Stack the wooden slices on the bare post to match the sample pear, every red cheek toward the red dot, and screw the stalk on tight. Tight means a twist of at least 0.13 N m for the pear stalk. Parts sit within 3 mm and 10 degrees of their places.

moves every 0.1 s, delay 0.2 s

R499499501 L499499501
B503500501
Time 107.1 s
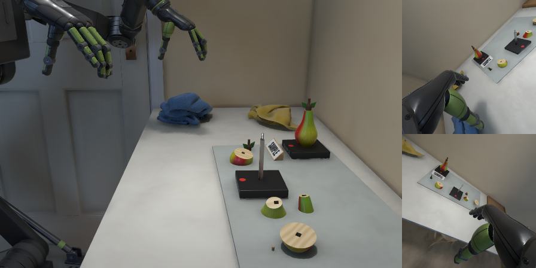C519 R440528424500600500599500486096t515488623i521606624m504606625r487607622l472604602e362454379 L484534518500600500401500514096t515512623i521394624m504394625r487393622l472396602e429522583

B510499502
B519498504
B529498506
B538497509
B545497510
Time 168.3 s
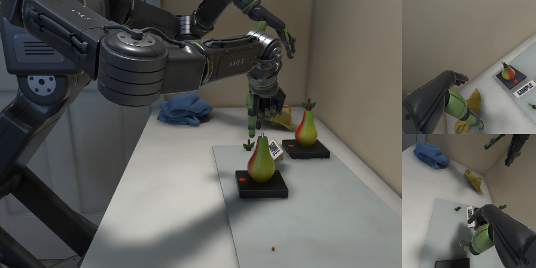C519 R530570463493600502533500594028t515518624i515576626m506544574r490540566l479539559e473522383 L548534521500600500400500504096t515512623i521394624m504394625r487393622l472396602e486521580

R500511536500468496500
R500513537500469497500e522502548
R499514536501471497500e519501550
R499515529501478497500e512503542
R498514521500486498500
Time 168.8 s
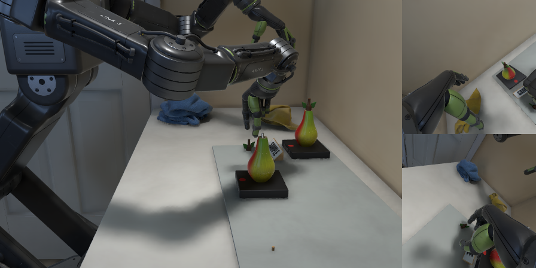C519 R531577482498600499474500597028t515518624i515576626m506544574r490540566l479539559e486525406 L548534522500600500400500504096t515512623i521394624m504394625r487393622l472396602e486521580

R499509510500493499500
R499502502
R499499499
hold
hold
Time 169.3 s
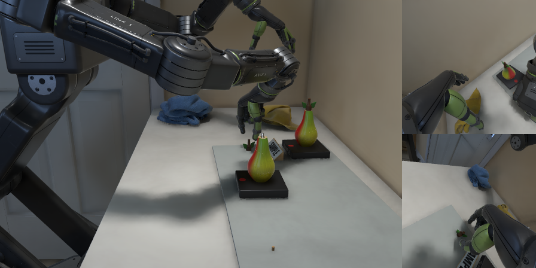C519 R530582490500600500457500590028t515518624i515576626m506544574r490540566l479539559e489526420 L548534522500600500400500504096t515512623i521394624m504394625r487393622l472396602e486521580

hold
hold
hold
R500499498
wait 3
Rt500499500i500501500m500500501
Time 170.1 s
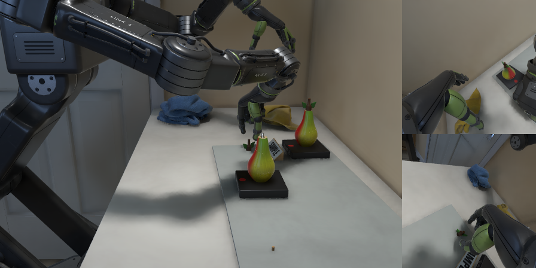C519 R531582489500600500457500590028t515518624i515576626m506544574r490540566l479539559e489526420 L548534522500600500400500504096t515512623i521394624m504394625r487393622l472396602e486521580

Rt500494501i501508501m499500510
Rt500484501i504518501m498511531
Rt500476500i505524499m499540546
Rt500477498i506517499m500553538
Ri505511498m502544517
Rm502525502
Rm501513499
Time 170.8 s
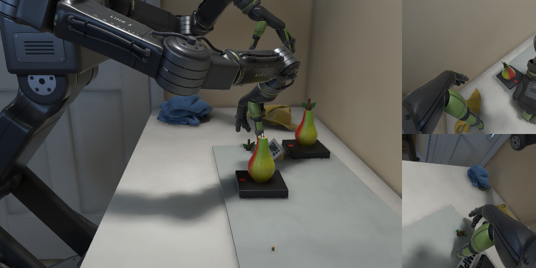C519 R531582489500600500457500590082t515493625i521602625m505579623r490540566l479539559e489526420 L548534522500600500400500504096t515512623i521394624m504394625r487393622l472396602e486521580

hold
hold
hold
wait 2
R498508500t500515501i500489501m500489500
R498518500t500516501i500488501m500488500
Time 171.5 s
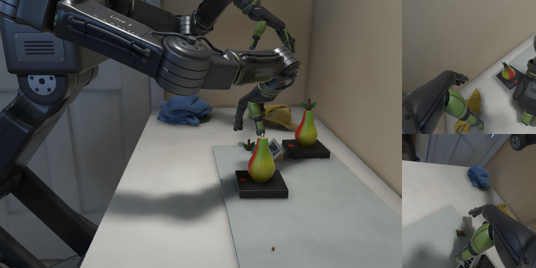C519 R531582489500600500457500590096t515488623i524605625m506606625r490540566l479539559e489526420 L548534522500600500400500504096t515512623i521394624m504394625r487393622l472396602e486521580

R499520499t500514501i500488500m500488500
R499516499t500512500i500490499m500488500
R499509499t500514500i500489500m500488500
R499503500t500512500i500488500m500488500
Rt500511500i500488500m500488500
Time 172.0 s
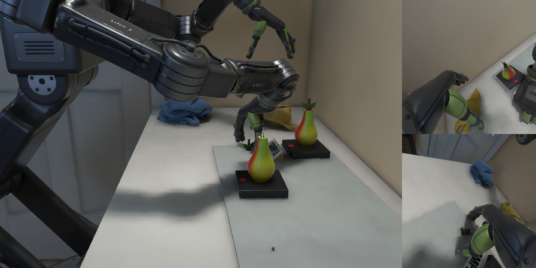C519 R531589489500600500457500590073t515504624i523591626m506593625r490540566l479539559e488530422 L548534522500600500400500504096t515512623i521394624m504394625r487393622l472396602e486521580

Rt500508500i500489500m500488500
R499499499t501500500i500499500m500499500
Rt501507498i500496499m500497499r500500498l500501499
Rt500501500i500498500m500498500r500501500l500501500
Rt500507499i500494499m500494499r500500499l500500499
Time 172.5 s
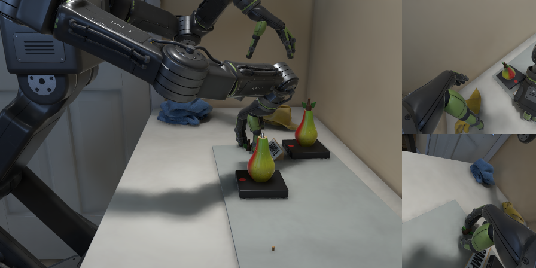C519 R531591490500600500457500590037t515521625i524573625m506574625r490540566l479539559e488530422 L548534522500600500400500504096t515512623i521394624m504394625r487393622l472396602e486521580

Rt500499501i500499501m500497501r500500501l500500501
Rt500504500i500498500m500498500r500499500
Ri500496500m500496500r500500501
Rt500504500i500495500m500495500
Rt500503500i500496500
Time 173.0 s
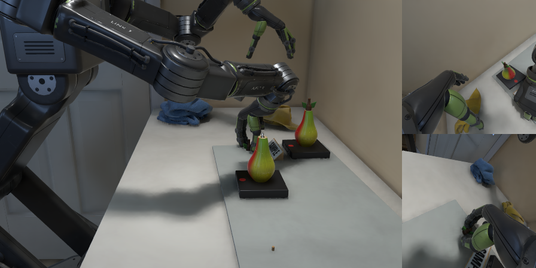C519 R531591490500600500457500590028t515526624i524569625m506569625r490540566l479539559e488530422 L548534522500600500400500504096t515512623i521394624m504394625r487393622l472396602e486521580

Rt500503500i500496500m500496500
Rt500503500i500495500m500495500
Rt500503500i500495500m500495500
Rt500504500i500495500m500495500
Ri500495500m500495500
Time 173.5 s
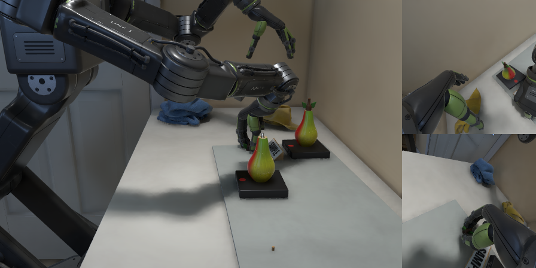C519 R531591489500600500457500590015t516531624i524561625m506562625r490540566l479539560e488530422 L548534522500600500400500504096t515512623i521394624m504394625r487393622l472396602e486521580

Rt499504500i500495500m500495500
Rt500499500i500500499m500495500
Rt501508497i499496498m500497498r500500499l500500499
R499497499t502516494i498493497m499495496r500500497l500500497
R499488496500501500500l501500497
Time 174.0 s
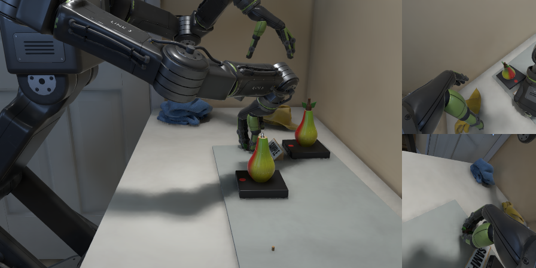C519 R531591490500600500457500590009t515532625i524557625m507556626r490540566l479539560e488530422 L548534522500600500400500504096t515512623i521394624m504394625r487393622l472396602e486521580

R499477491500503500500i498492497r500500497
R499470479500508500500m500494498r500500497l501501498
R498466466500514500500t501514496i499491497l500500498e493487454
R498467455501518500500t501515495i499490497m500494497r500500497l500500498e487486446
R497470450501521500500t502516494m500493496l500500498
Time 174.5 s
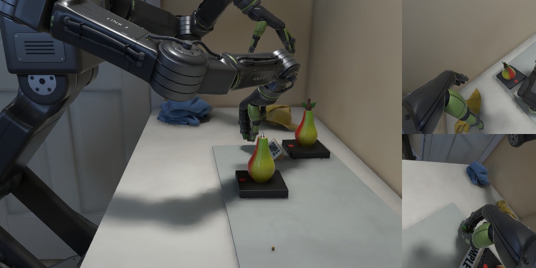C519 R531583485500600500462500593006t515535623i523557625m506556625r490540562l479540556e488528415 L548534522500600500400500504096t515512623i521394624m504394625r487393622l472396602e486521580

R497470450500523500500t502519493i497489496m499492496r500501497l500501498
R498470451500524501500l500501498
R498471451500523501500r500501498l500501498
R497473451500521500500r500501498
R497478454500518500500e473484469
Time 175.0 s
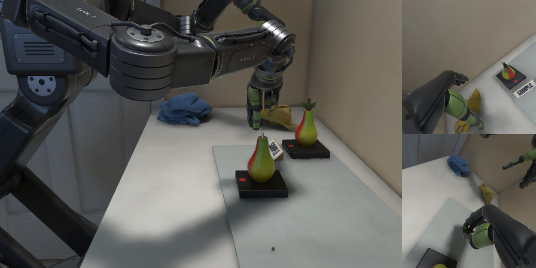C519 R530565457500600500506500600006t515536624i523557626m505556625r490541558l479541552e477520386 L548534521500600500400500504096t515512623i521394624m504394625r487393622l472396602e486521580

R498484458500515501500e477486476
R499492467500510501500t502515495i499490496m501493497r499502499l500501499e483492484
R499498477500505500500t501512496i499492497m501495498
R499500487
R499499496499501500500
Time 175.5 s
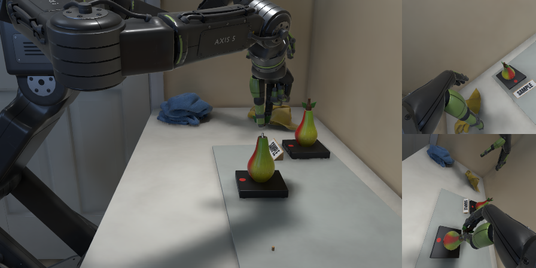C519 R530557436500600500532500595006t515536624i524557625m506556625r490542556l478542551e463513370 L548534521500600500400500504096t515512623i521394624m504394625r487393622l472396602e486522580

R499499500m499494497
hold
hold
hold
hold
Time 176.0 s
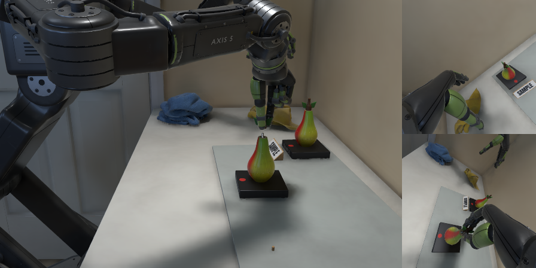C519 R530557432500600500534500594006t515535624i524556625m506556625r489543556l478542550e461513369 L548534521500600500400500504096t515512623i521394624m504394625r487393622l472396602e487522580

R499499502
hold
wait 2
R499500501500501500500
R499502501500504500500
R499503501500506500500
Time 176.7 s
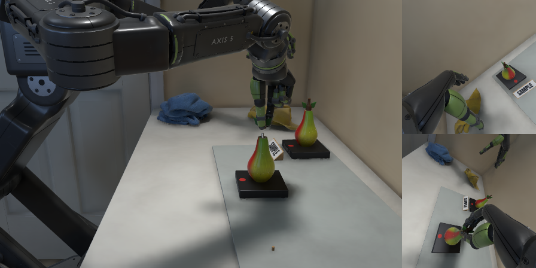C519 R530557433500600500534500594006t515535624i524556625m506556625r489543556l478542550e461513369 L548534521500600500400500504096t515512623i521394624m504394625r487393622l472396602e487522580

R498503501500506500500
R499503501500505500500
R499504501
R499505501
R499505501
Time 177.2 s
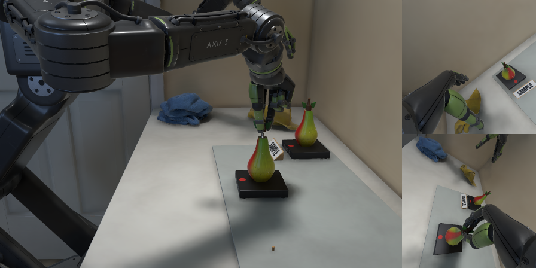C519 R530559433499600500543500590006t515535624i524556625m506556625r489543556l478542550e460513368 L548534521500600500400500504096t515512623i521394624m504394625r487393622l472396602e487522580

R499504501t502514495i498492497
Rt502513496
Rt503515495
Rt503517494i498492497m500493497
Rt503519493m500492496
R498500501500506500500t503520493i498491497
R498500501500517500500
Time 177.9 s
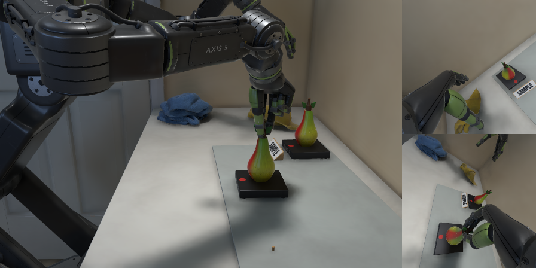C519 R530561433500600500543500590006t515535624i524555625m506556625r489543556l478542550e460514368 L548534521500600500400500504096t515512623i521394624m504394625r487393622l472396602e487522580

R498500501500529500500m500491496
R498501501499540500500
R498501502499545500500
R498501502500547500500
R499501502501543500500
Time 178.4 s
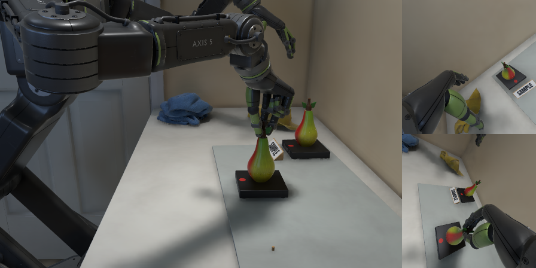C519 R530561433500600500575500567005t515535624i523554625m506557625r489543556l478542550e456513366 L548534521500600500400500504096t515512623i521394624m504394625r487393622l472396602e487522580

R499501502500526500500
hold
R498500502500502500500
hold
hold
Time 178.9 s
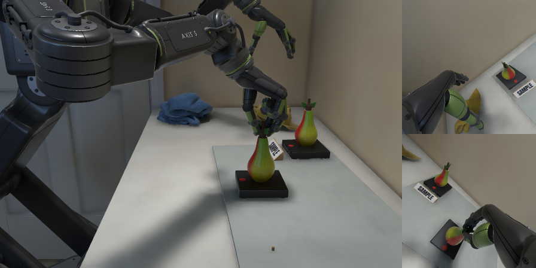C519 R530561433500600500599500515005t514536624i523554625m506557625r489543556l478542550e459516368 L548534521500600500400500504096t515512623i521394624m504394625r487393622l472396602e487522580

R499499501500500500500
hold
hold
R499499501
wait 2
Rt505519492i498492496m499489494
hold
Rt505517494i498493497m499490495
Rt501508498i499496499m500496498
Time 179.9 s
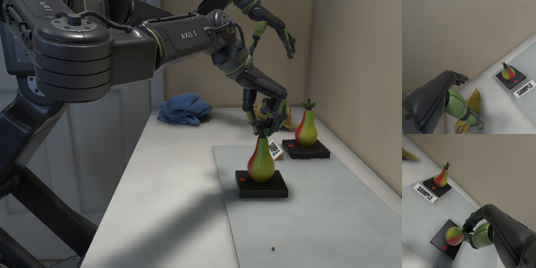C519 R530561433500600500599500515005t514536624i523554625m506557625r489543556l478542550e458516368 L548534521500600500400500504096t515512623i521394624m504394625r487393622l472396602e487522580

Rt499500500i500500501m500501500
Rt499498500i500502500m501503500
Rt499496500i500504500m500505501
Rt500487500i501515500m500514500r500499502l500499501
Rt500483500i500520500m500519500r500498506l501498505
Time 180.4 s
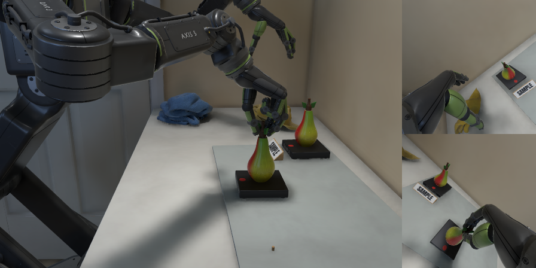C519 R530561433500600500599500515008t515534624i523556626m506558625r489543556l478542550e458516368 L548534521500600500400500504096t515512623i521394624m504394625r487393622l472396602e487522580

Rt501488500i500515500m500513500r500499504l500498504
Ri500506500m500505500r501497504l501498505
Ri500501500r501498504l500500503
Rl500500503
R502497504500498500500r500500502l500500502
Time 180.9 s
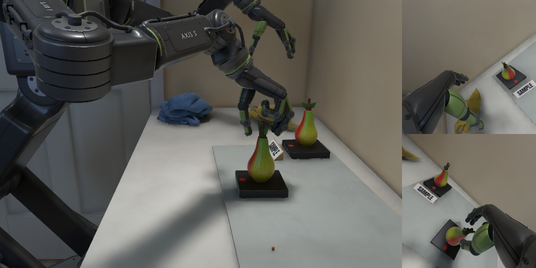C519 R530561433500600500599500515043t515518624i524576625m506577625r490541560l478540555e459516368 L548534521500600500400500504096t515512623i521394624m504394625r487393622l472396602e487522580

R506495509500495500500r499501502l501499502
R509494511500494500500
R510495511500494500500
R511497510500494500500r500500501
R512498508500495500500
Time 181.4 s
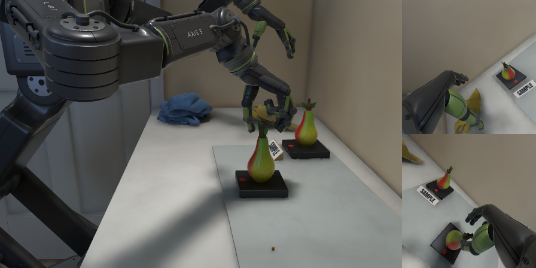C519 R532560436500600500598500520044t515517624i524576626m506577625r490540565l479539559e461516370 L548534521500600500400500504096t515512623i521394624m504394625r487393622l472396602e487522580

R514498503500495499500
R515499496500494499500t500502500
R510499489500494500500
R504499484500494500500t499503500
R495499484500495500500t498502500
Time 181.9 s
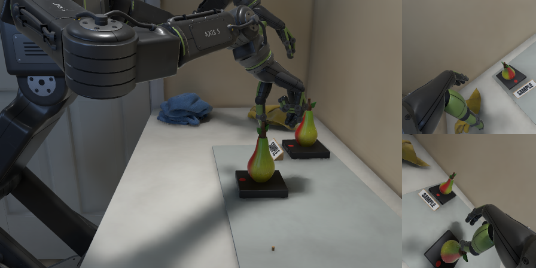C519 R540559439500600500595500531046t516516624i524576626m506577625r490540566l479539559e466517373 L548534521500600500400500504096t515512623i521394624m504394625r487393622l472396602e487522580

R487500487500494500500t497500500
R482500493500494500500
R481500501500494500500t498497501
R483499510500494500500t499496501
R488499517500494500500
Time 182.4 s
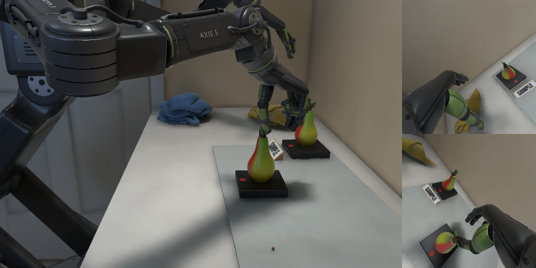C519 R537559432500600500591500541040t515521624i524576626m506577625r490540566l479539559e460515369 L548534521500600500400500504096t515512623i521394624m504394625r487393622l472396602e487522580

R497499520500494500500t501498500
R505499520500494500500t502499500
R512499513500495500500
R516499506500495500500t503502499
R515499497500494500500
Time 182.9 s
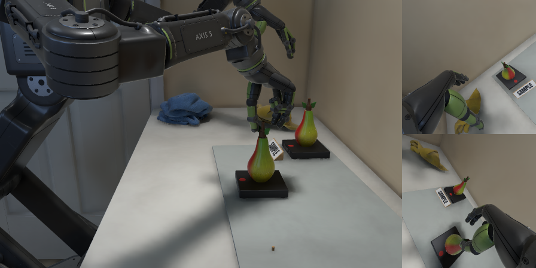C519 R533560440500600500586500551046t513515625i524576626m506577625r490540566l479539559e462516370 L548534521500600500400500504096t515512623i521394624m504394625r487393622l472396602e487522580

R512499490500494499500t501503499
R504498485500494499500t499503500
R496499482500494500500t497501500e490494491
R487500485500494500500t496499500
R482500491500495500500t496497500
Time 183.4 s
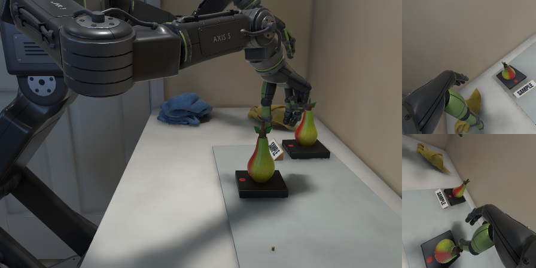C519 R540559438500600500580500560042t518519624i524576626m506577625r490540566l479539559e465516372 L548534522500600500400500504096t515512623i521394624m504394625r487393622l472396602e487522580

R480501501500494500500
R482500510500494500500t499496501
R488499517500494500500
R496498520500494500500t502498501
R505498518500494500500t503500500
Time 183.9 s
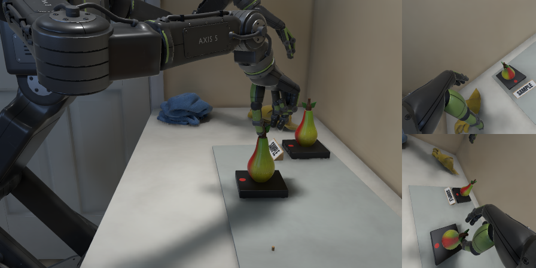C519 R532560435500600500573500568043t512518624i524576626m506577625r490540566l479539559e459514368 L548534521500600500400500504096t515512623i521394624m504394625r487393622l472396602e486521580

R511499513500495500500
R515499506500495500500t502503500
R515498498500494500500t501504500
R511498490500494499500
R504499484500494499500t499503499
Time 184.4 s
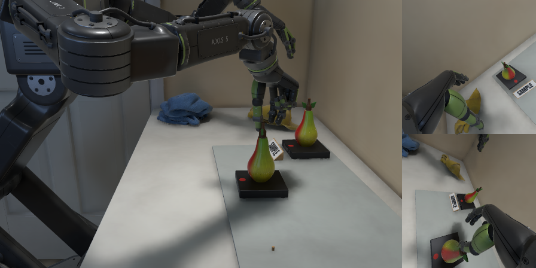C519 R535560443500600500565500576047t516514625i524576626m506577625r490540566l479539559e465516373 L548534521500600500400500504096t515512623i521394624m504394625r487393622l472396602e486521580

R496500483500494500500t498501499
R488500485500495500500
R482500492500495500500t497497500
R480500500500494500500t498496501
R483499509500494500500t499496501
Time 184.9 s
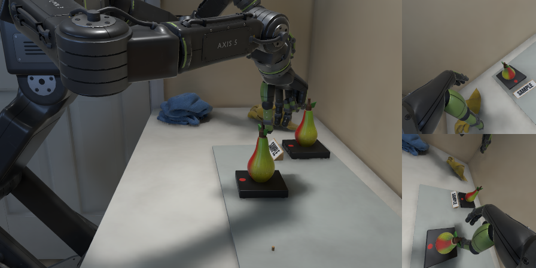C519 R536560436500600500556500583040t516522624i524576626m506577625r490540566l479539559e463515371 L548534521500600500400500504096t515512623i521394624m504394625r487393622l472396602e486521580

R488499516500494500500t501497501
R495499520500494500500
R503499519500494501500t503500500e515500511
R511499513500494500500
R515499506500494500500t502503499
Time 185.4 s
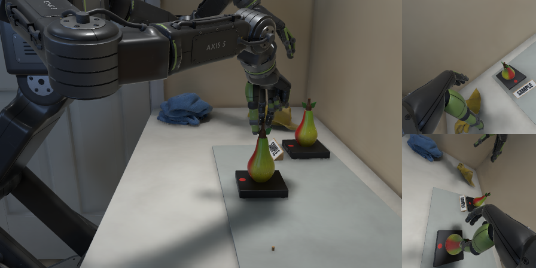C519 R529560440500600500547500588047t513515625i524576626m506577625r490540566l479539559e462516371 L548534521500600500400500504096t515512623i521394624m504394625r487393622l472396602e486521580

R511499502t500504499
hold
Rt497502500
R499499500t497501500
hold
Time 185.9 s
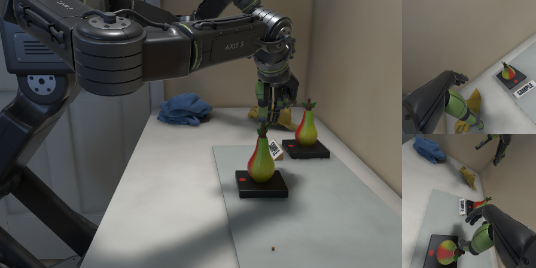C519 R534560444499600500540500592044t518517624i524576626m506577625r490540566l479539559e468516375 L548534522500600500400500504096t515512623i521394624m504394625r487393622l472396602e486521580

R500499500500499500500t497500500
R503499494500497500500
R506498488500495500500
R503499484500495500500t497498500
R495500483500494500500
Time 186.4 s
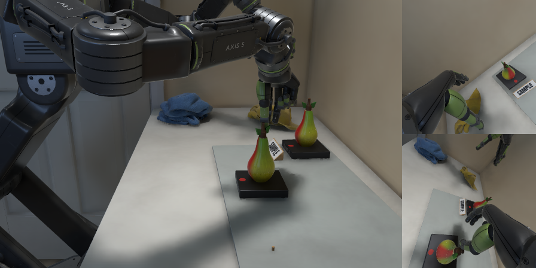C519 R535560444500600500539500592043t516519624i524576626m506577625r490540566l479539559e468516376 L548534521500600500400500504096t515512623i521394624m504394625r487393622l472396602e486521580

R487500486500494500500
R482499493500494500500t500496501
R480499502500494500500
R482499510500494500500
R489499516500494500500t503499500
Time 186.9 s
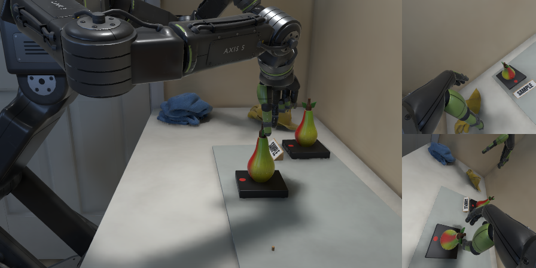C519 R532560436500600500528500596043t512518624i524576626m506577625r490540566l479539559e465516373 L548534521500600500400500504096t515512623i521394624m504394625r487393622l472396602e486521580

R496499519500494500500
R504499517500495500500t503502500
R511499513500495500500t502504500
R513498506500494500500t501505500
R512498499500494500500t498506499
